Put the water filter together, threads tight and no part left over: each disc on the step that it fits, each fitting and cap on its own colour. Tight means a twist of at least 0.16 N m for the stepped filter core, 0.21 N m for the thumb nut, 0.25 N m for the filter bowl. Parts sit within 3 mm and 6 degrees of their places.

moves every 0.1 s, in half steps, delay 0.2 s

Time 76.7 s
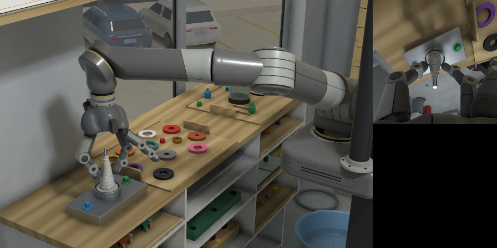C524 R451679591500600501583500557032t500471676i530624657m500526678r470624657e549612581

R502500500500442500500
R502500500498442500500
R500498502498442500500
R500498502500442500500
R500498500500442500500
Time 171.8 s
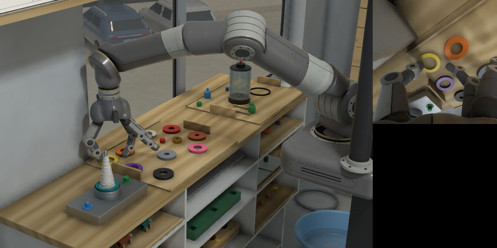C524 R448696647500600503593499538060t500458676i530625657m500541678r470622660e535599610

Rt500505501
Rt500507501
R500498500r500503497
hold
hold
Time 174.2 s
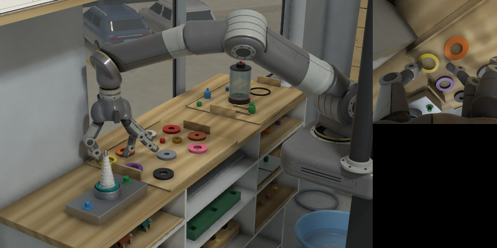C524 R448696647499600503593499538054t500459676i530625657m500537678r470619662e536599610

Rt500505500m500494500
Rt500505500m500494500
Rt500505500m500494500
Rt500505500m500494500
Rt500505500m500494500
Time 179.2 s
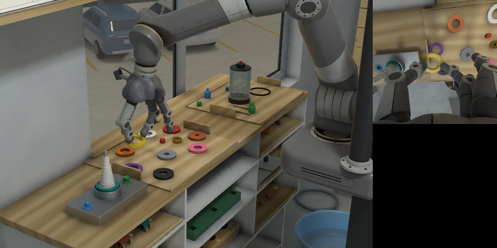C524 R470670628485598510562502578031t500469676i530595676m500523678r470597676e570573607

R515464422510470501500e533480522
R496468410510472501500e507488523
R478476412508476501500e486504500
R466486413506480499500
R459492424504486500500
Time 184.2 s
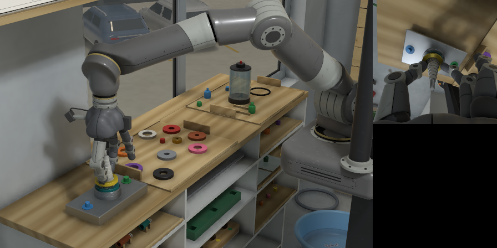C524 R451681592498600501525500597032t500469676i530605671m500524678r470608670e548590604

Rt500495500m500508500r500509492
Rm500503500r500505496
Ri500503498
hold
Rm500499500
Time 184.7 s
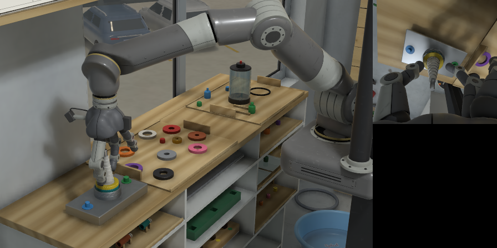C524 R451681592498600501525500597052t500461676i530624657m500537678r470623658e548590604

hold
hold
R508500499t500501500m500498500
R518498496500498500500t500504499i500498502m500494499r500497502
R531496492t500501500i500499500m500498500r500499500
R545494489502496498500t500505500i500498502m500493499r500497502
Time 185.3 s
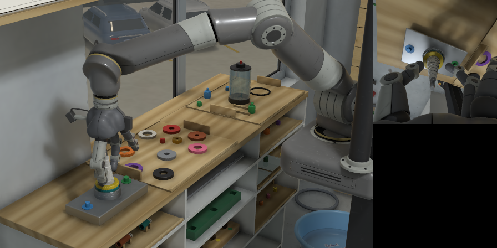C524 R452681592498600501524500597051t500461676i530625657m500536678r470625657e548590604

R555492488502494498500t500501500i500501499m500499500r500502499
R557492492500492498500t500504500i500501499m500493499r500499501
R549494505500486498500t500500501i500503497m500503501r500502499
R534496514500482498500i500503497
R521498528500476498500t500499500r500505496
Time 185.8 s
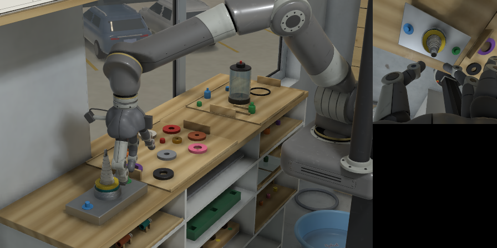C524 R466679590499600501518499598040t500465675i530622660m500529677r470623659e558582604

R514500539500472498500i500505496r500503497
R513502545500468500500
R513504545500466498500i500503497
R512502549502466498500
R512502549502466500500
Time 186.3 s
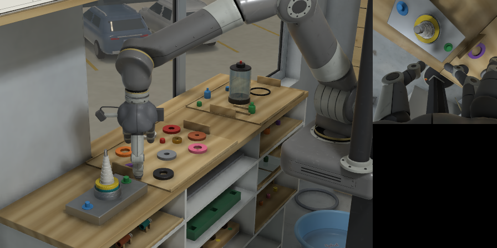C524 R471679599499600500491500600045t500465676i530625657m500533678r470625657e562575610

R513502547500466500500e511486523
R513502547500466500500
R509504547500466500500
R503506548500466500500
R493508547500466500500
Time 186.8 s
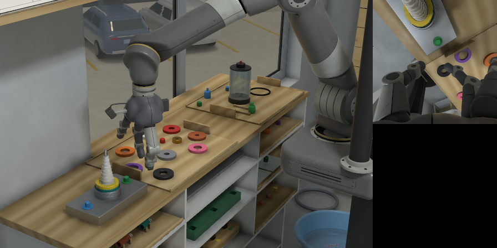C524 R474680614499600500456499590045t500465676i530625656m500533678r470625657e564571619

R481512548500466500500
R473514547500466498500
R469514546500466500500
R468514540500470500500
R472512535500474500500
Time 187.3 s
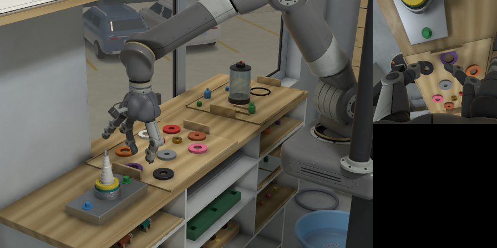C524 R468684626499600500428500569045t500465676i530625656m500533678r470625657e558573625

R477510529500478502500
R483510524500482502500
R488514517500486500500
R491522513500490500500
R495524509
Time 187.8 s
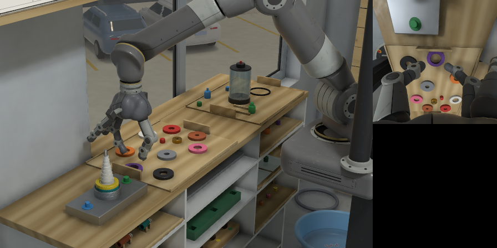C524 R462687633499600500416500554045t500465676i530625656m500533678r470625657e553575628

R498520504
R500514500
R500510498
hold
hold
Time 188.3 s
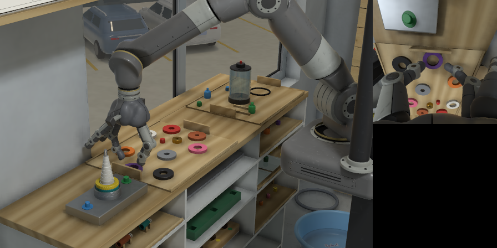C524 R461692635499600500414500552045t500465676i530625656m500533678r470625657e549578629

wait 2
R500502500
R500504500
R498506498500498500500
R498508498
R500508500
R500506500
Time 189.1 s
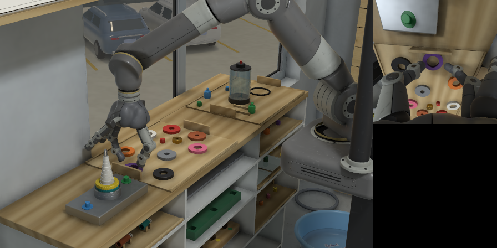C524 R461693634499600500414500551045t500465676i530625656m500533678r470625657e549578629

R500506498
R500506498
R502508500
R502506502
R502504502
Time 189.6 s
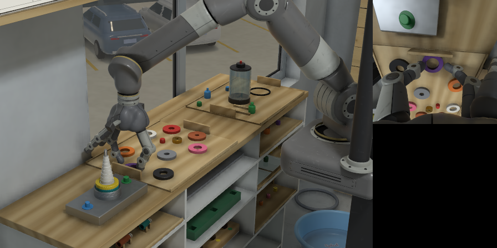C524 R461695634499600500414500551045t500465676i530625656m500533678r470625657e548579628

R500500500
Rt500499501
Rt500498501
hold
hold
hold
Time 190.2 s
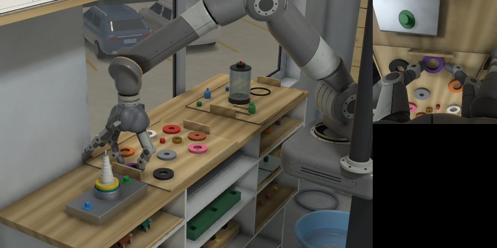C524 R461696634499600500414500551045t500465676i530625656m500533678r470625657e548579628

hold
R500500502t500505500m500495500
hold
Rt500505500m500495500
R500500500t500505500m500495500
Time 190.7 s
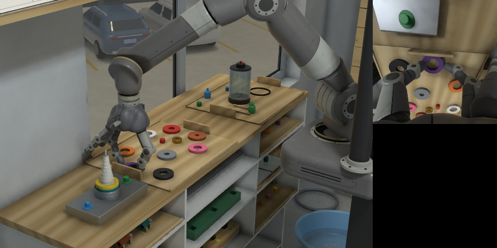C524 R461696634499600500414500551044t500465676i530625656m500533678r470625657e548579629

Rt500505500m500495500
Rt500505500m500495500
Rt500505500m500499500
Rt500502499i500499501m500497499
Rt500505498i500496503m500491497r500497503
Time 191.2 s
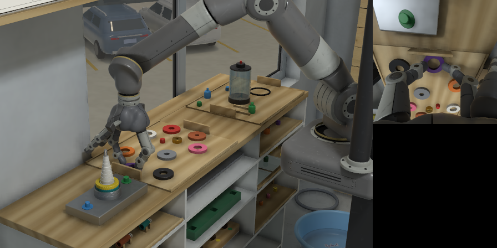C524 R461696634499600500414500551032t500472676i530625656m500527679r470625657e548579629

Rt500508497i500493506m500485495r500493506
Rt500510497i500493506m500483495r500493506
Ri500492506r500492506
Ri500492506r500492506
Ri500492506r500492506
Ri500492505r500492505
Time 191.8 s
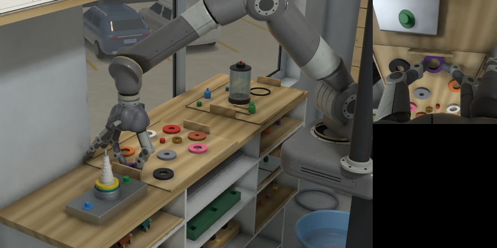C524 R461696634499600500414500551032t500472676i530616664m500527678r470617664e548579629

R500498502i500492505r500492505
R502490504i500492505r500492505
R502478504i500492505r500492505
R505464506i500492504r500492504
R508456501502502502500
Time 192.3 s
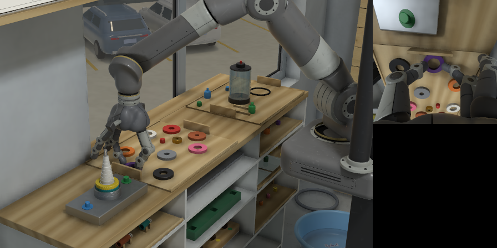C524 R461694635499600500414500551032t500472676i530604672m500527679r470605672e549578629

R515452492504504504500
R521448475505504506500i500497501r500496501
R528442459507508509500
R532438446510510513500
R537434435510510513500
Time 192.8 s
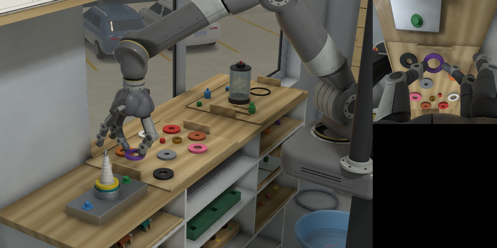C524 R464683633496600502415496553032t500472676i530597675m500527679r470597675e557572629

R532436430508510513500
R519440421508510513500
R505448415505510511500
R488460411505508508500
R474474412502504504500
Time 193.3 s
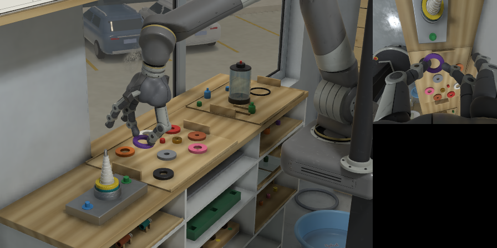C524 R473665615483598510423480560032t500472676i530595676m500527679r470594676e575564626

R465484417500502502500
R460490432500502502500
R456492451500502502500
R452496469
R453500491
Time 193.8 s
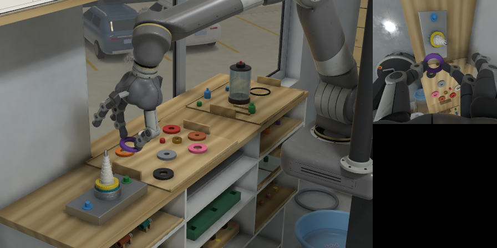C524 R466658592479597514427475564032t500472676i530595676m500527679r470594676e571569616

R458502505
R464502506
R472504505498500500500e479518490
R482508504498500496500
R492508505495500494500
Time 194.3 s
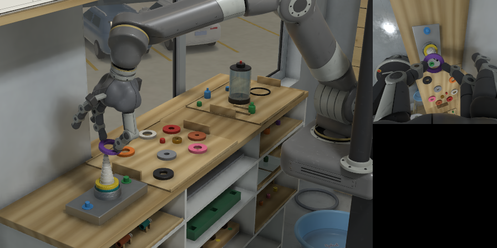C524 R453658589479597513427475564031t500472676i530595676m500527679r470594676e560577610

R495512507493500491500
R496516504491500489500
R494518503491500489500
R496518504492500487500
R496516504492500487500
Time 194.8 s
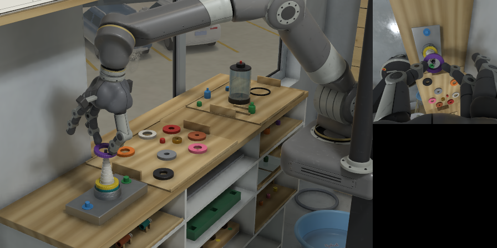C524 R451661590486599509426484565031t500472676i530595676m500527679r470594676e555580611

R494524505493500489500
R496532502493500489500
R498536502493500493500
R500534500498500496500
R502526500
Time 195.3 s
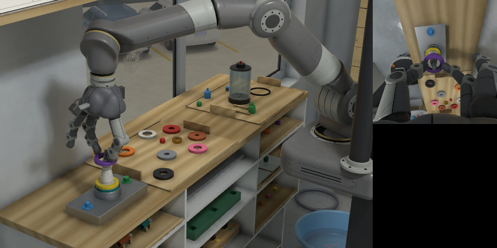C524 R450668590499600501425498566031t500472676i530595676m500527679r470594676e546587613

R500520500
R500516502
R500512502
R500508500
hold
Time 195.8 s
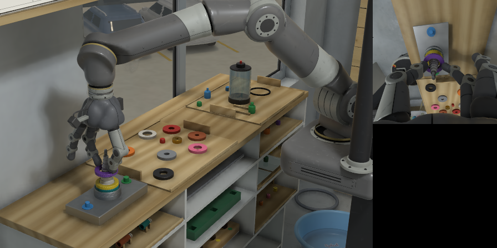C524 R450675591500600501425499566031t500472676i530595676m500527679r470594676e544588613

hold
hold
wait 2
R502502500
R502506500
R500508500
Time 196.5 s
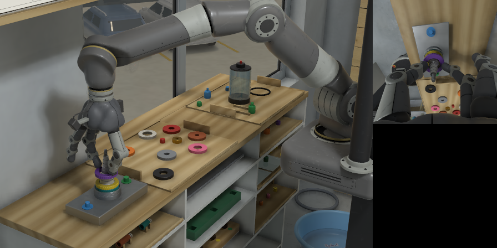C524 R450676591500600501425499566031t500472676i530595676m500527679r470594676e544588613

R500508500
R500508500
R500508500
R500508500
R500508502
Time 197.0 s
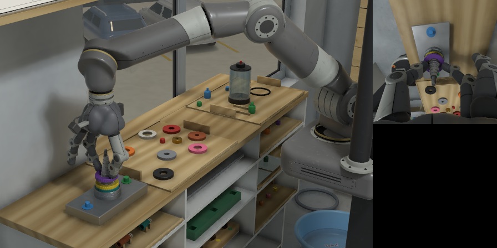C524 R450678590500600501425499566031t500472676i530595676m500527679r470594676e544589612

R500506502
R500506500
hold
R502502500
hold
